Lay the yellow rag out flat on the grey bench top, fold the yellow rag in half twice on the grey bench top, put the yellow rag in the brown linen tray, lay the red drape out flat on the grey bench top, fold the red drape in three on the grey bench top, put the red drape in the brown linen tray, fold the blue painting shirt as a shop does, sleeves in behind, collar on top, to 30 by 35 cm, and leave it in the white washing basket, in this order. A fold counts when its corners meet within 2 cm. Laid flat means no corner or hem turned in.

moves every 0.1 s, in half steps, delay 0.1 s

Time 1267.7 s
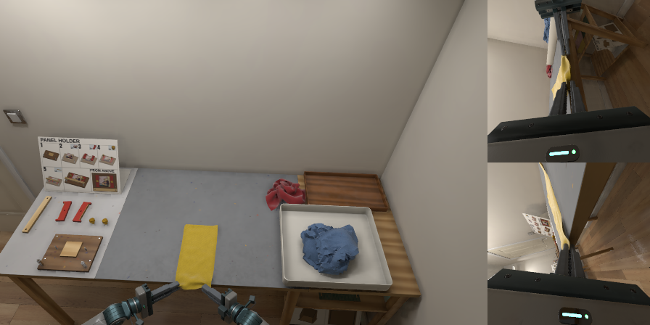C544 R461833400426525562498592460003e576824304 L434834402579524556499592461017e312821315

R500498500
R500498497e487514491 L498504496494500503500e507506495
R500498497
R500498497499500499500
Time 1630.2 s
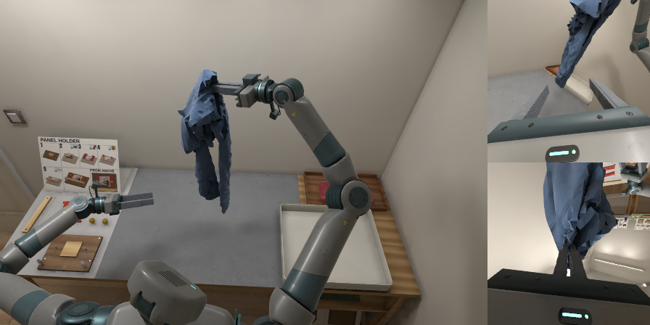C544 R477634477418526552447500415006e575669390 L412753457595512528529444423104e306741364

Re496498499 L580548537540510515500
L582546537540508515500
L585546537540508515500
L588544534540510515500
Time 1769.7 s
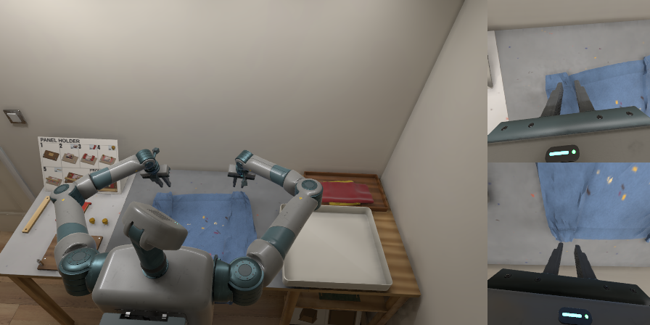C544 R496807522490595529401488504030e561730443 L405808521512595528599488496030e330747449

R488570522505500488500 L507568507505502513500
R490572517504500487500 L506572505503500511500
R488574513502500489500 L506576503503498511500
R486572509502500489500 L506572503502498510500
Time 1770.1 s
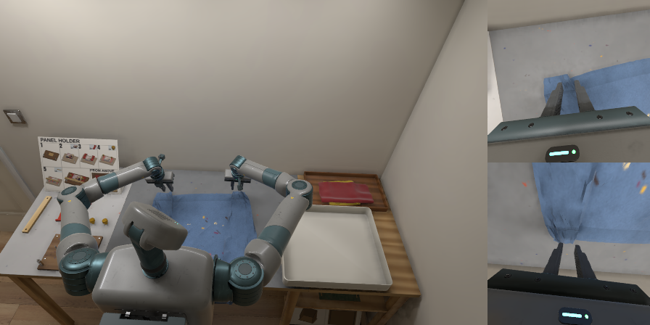C544 R494819526496595531400495504030e554736447 L406819522506595530600495495030e335752450

R489558506501502493500e457528518 L503560500
R492542500501502493500 L503542497500500506500
R496522499 L500522497
hold
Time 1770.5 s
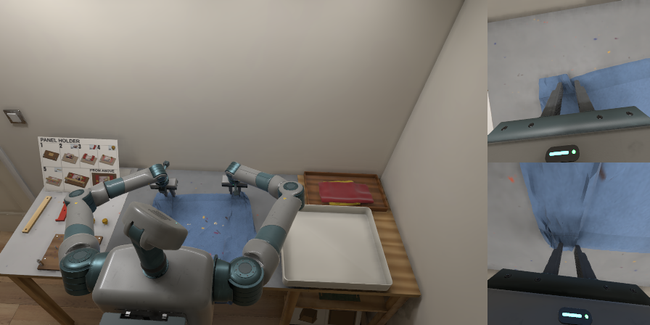C544 R493828528501595531400499504030e549739448 L406829523502595531600499495030e337756450

hold
hold
hold
L500500500
R501500499 L500502500
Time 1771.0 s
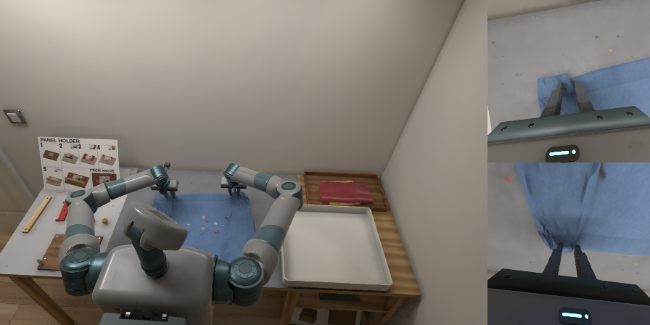C544 R492830528502595531400500505030e548739449 L406830523502595531600500495030e338756450

R500502500 L500502500
R500504500 L500504500
R500504500 L500504500
R500504500 L500504500
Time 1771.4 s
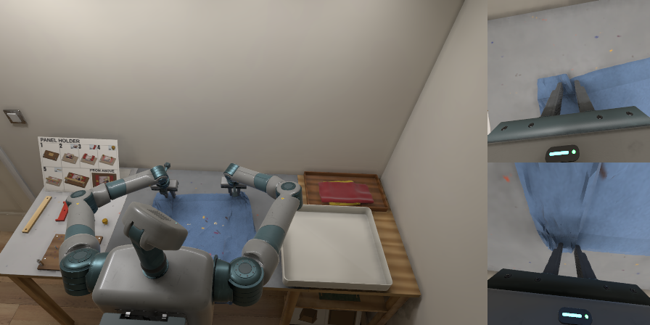C544 R492830528502595531400500505030e548740449 L406831523502595531600500495030e338757450

R500504500 L500504500
R500504500 L500504500
R500506500 L500504500
L500504500
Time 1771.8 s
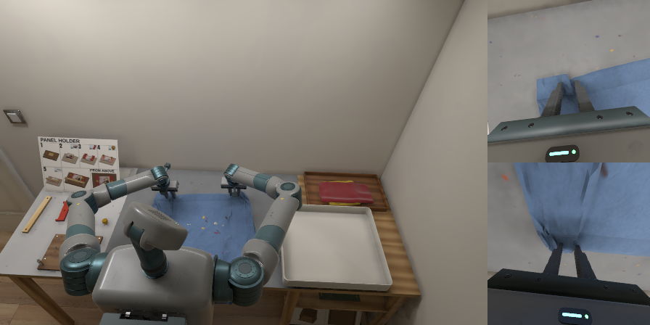C544 R492832528502595531400500505030e548740449 L406832523502595531600500495030e339757450

R501504499 L500504500
hold
hold
hold
hold
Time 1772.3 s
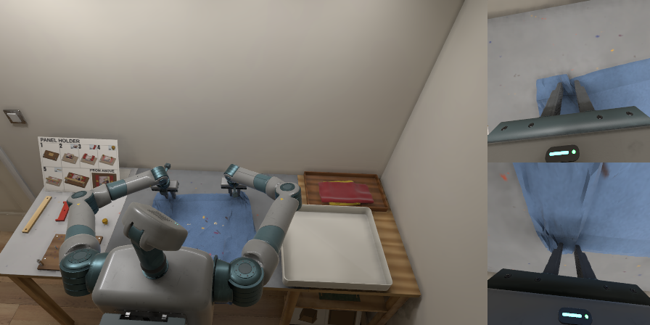C544 R492832528502595531400500505030e547741449 L406832523501595531600500495030e339757450

R500502500501500501500 L500502500503500500500
R500504500507500501500 L500502500507500501500
R500504500510500501500 L500504500511500499500
R500504500514498499500 L500502500517500499500
R500504500514500499500 L500504500515500498500
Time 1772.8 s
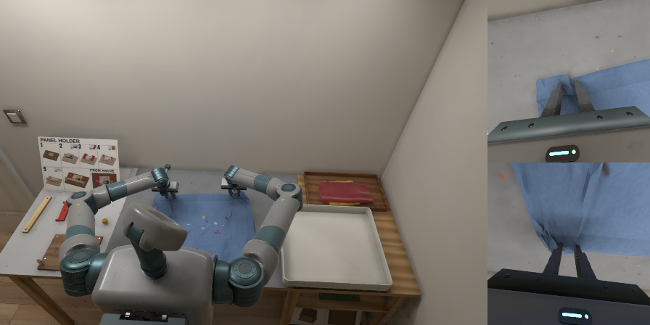C544 R492832528502594534400500505030e548741448 L406832524501594534600501495030e338758450

R501504501513500501500 L500504500513500498500
hold
R500504500
hold
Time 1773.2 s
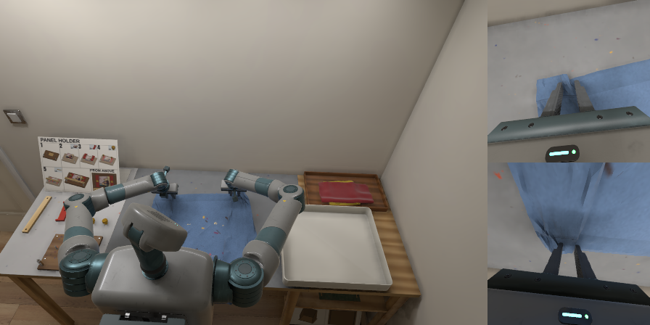C544 R492832529502592540400500504030e551742447 L406832524502591541600500496030e336759448

hold
R500504500
R500504503 L500504503
R500504506 L500504508
R501502511 L501502514
R502500515 L500502521
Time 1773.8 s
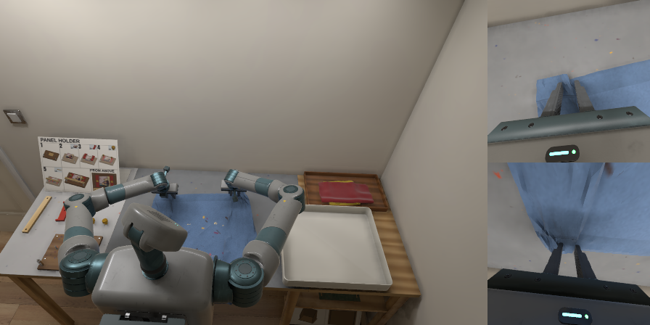C544 R492832529502592540400500504030e550742447 L406832524502591541600500496030e337759448

R501500520 L500498527
R501498523 L500496530
R501496523503500500500 L500496530
R503494524 L500494530
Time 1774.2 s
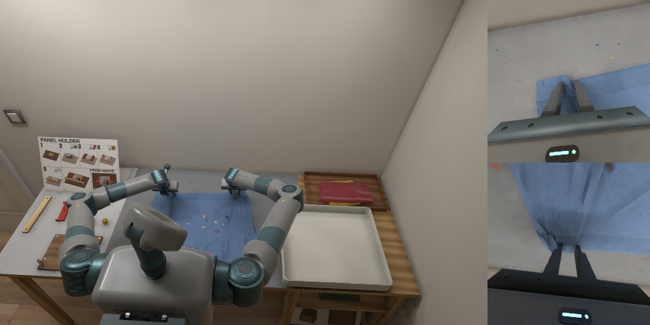C544 R493832532501592540400500505030e549742448 L406832528502591540600500496030e338759449

R504494522 L500492530
R503494524 L500492530
R501494523 L500492530
R501494523 L500494530
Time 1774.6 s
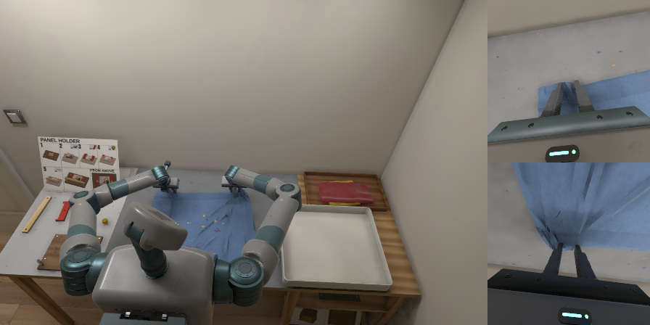C544 R493831536502591541400500505030e547742449 L406831533502592540600500496030e341758451

R501494523 L501498531
R503496524 L500500533
R503500524 L500502533
R503502524 L500504533
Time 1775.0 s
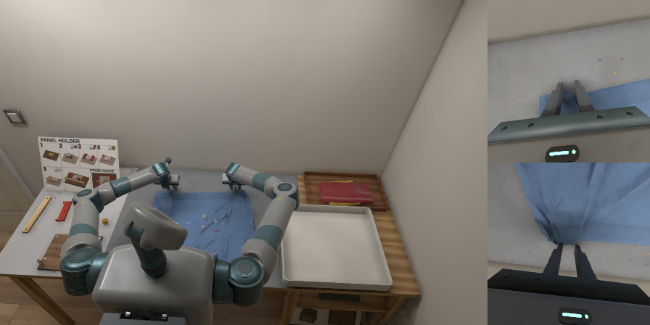C544 R493831540502591541400500504030e545742450 L406831538502592540600500496030e344757453

R500504521 L500504530
R501504517 L498504523
R502502510 L501502514
R502500504
